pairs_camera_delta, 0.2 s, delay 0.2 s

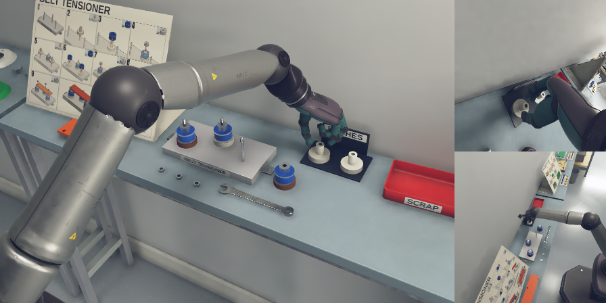R 205 -29 1116, 6 77 64, 100 -9 2, 31, tips 15 24 124, 24 70 126, 7 69 125, -10 40 66, -21 39 60. Base. Camera 1641, -6 -77 -64

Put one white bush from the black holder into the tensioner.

position x=+2 y=+17 z=+13 rotation rx=+0.0 ry=+0.0 rz=-0.1 index index_x=+0 index_y=+0 index_z=+0 middle middle_x=+0 middle_y=+0 middle_z=+0 little little_x=-1 little_y=+0 little_z=+0 | base forward=+0 left=+0 turn_left=+0.0
